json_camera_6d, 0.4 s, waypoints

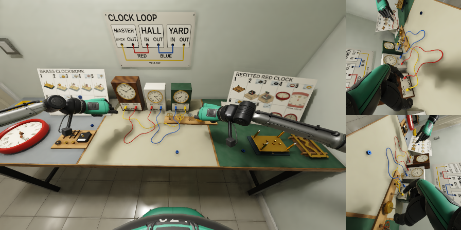R 160 20 580, 17 16 97, -96 -19 20, 41, tips 15 8 124, 15 85 125, 6 43 74, -10 40 66, -21 39 60. L -339 -6 607, -14 19 97, -97 18 -17, 41, tips 15 -9 124, 15 -85 125, 7 -43 74, -10 -40 66, -21 -39 60. Base. Head 0 42. Camera 1389, 0 -71 -71
{"right": {"position": [0.160, 0.020, 0.580], "rotation": [-0.219, 0.969, -0.117, -0.961, -0.193, 0.198], "gripper": 0.041, "thumb": [0.015, 0.008, 0.124], "index": [0.015, 0.085, 0.125], "middle": [0.006, 0.043, 0.074], "ring": [-0.010, 0.040, 0.066], "little": [-0.021, 0.039, 0.060]}, "left": {"position": [-0.339, -0.006, 0.607], "rotation": [0.206, 0.966, -0.156, -0.969, 0.179, -0.173], "gripper": 0.041, "thumb": [0.015, -0.009, 0.124], "index": [0.015, -0.085, 0.125], "middle": [0.007, -0.043, 0.074], "ring": [-0.010, -0.040, 0.066], "little": [-0.021, -0.039, 0.060]}, "base": [0.000, 0.000, 0.000], "head": [0.000, 0.737]}

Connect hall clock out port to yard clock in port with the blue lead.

{"done": true}
